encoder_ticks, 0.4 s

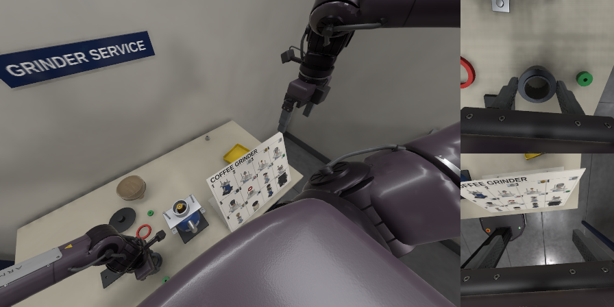R joints 28 140 -16 126 -77 47 112, 284 -426 464, 0 0 -100, 0 -100 0, 110. L joints 80 35 -126 108 -52 -20 -110, 340 149 37, 0 1 -100, -100 0 0, 60. Torso joints 805. Base. Camera 115 -48 751, 50 -39 -77, -62 -79 0
2369,3646,1866,3482,1175,2578,3318,110,2958,2441,615,3277,1455,1820,791,60,805,0,0,2048

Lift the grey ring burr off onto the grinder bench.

2368,3645,1867,3481,1176,2578,3318,110,2956,2436,610,3270,1463,1822,786,50,805,0,0,2048
